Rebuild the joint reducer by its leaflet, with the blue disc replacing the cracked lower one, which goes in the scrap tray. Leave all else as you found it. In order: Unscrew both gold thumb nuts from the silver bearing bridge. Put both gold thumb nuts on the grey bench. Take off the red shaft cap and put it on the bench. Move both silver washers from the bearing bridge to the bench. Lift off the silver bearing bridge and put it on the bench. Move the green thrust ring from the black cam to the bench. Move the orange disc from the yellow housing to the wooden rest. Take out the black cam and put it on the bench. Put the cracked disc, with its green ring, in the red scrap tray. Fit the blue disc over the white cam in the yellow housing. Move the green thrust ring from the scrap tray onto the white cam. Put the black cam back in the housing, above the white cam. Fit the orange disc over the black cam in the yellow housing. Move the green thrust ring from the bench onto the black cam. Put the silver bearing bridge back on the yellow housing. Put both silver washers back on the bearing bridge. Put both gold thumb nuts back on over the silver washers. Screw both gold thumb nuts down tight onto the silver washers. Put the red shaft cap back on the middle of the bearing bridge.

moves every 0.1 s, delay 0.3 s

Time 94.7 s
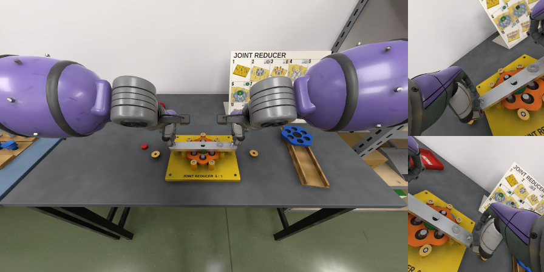C545 R526579326499600501499499600001t518535605i519557606m506544563r490543556e598511283 L476579325500600500501500400009t517470606i518435608m506456567r490458560e404520280 E500545

Rt500504500i501495500r500500503
Rt500504500i500495500
hold
Rt500503500i500498500
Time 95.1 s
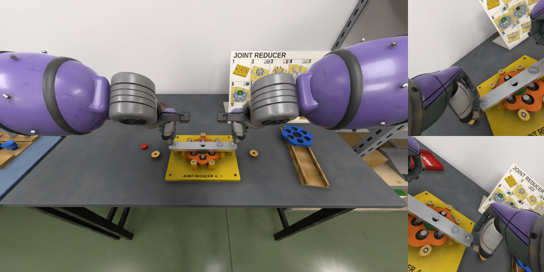C545 R526579326499600500499500600000t517537606i519554608m506543574r490540566e598511282 L476579325500600500501500400009t517470606i518435608m506456567r490458560e404520280 E500545

Rt500504500
Rt500502499
Rt501502498i501496498m500500499r500500499
Rt500500498i500498498
R500499500t500495500i499505499
Rt500489500i498514500m500500501r500500501
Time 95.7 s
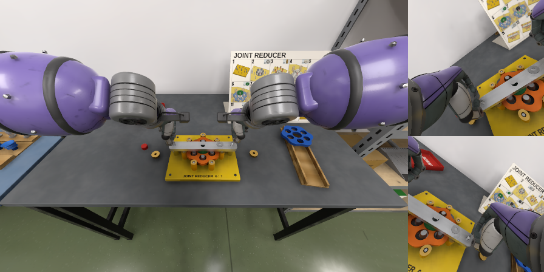C545 R526579326499600500499500600000t518540606i519551608m506543574r490540565e598511282 L476579325500600500501500400009t517470606i518435608m506456567r490458560e404520280 E500545

Rt500487502i498515500
hold
Rt500496500
hold
hold
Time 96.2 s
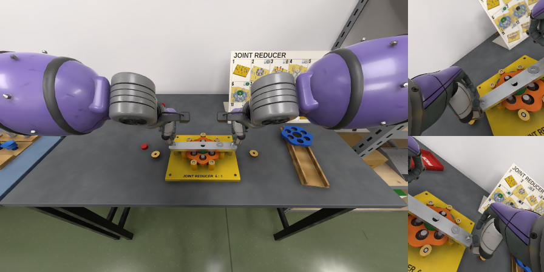C545 R526579326499600500499500600012t517527607i517566608m506543574r490540566e598511282 L476579325500600500501500400009t517470606i518435608m506456567r490458560e404520280 E500545

hold
Li500503499m500500501
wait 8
R499497500
R497494500500498500500
R493493501500489499500
R489494501500480499500e503496496
R485496502500473500500e504499496
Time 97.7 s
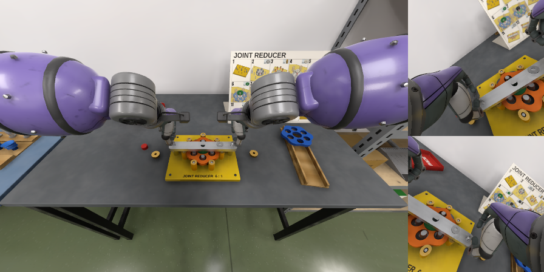C545 R526578326499600500499500600014t517526607i517567608m506543575r490540566e598510282 L476579325500600500501500400009t517470606i518436608m506456568r490458560e404520280 E500545

R482499502500470500500e503501498
R484503501500472500500e501503500
R487506501500476501500e500504501
R492506500500486501500e500503501
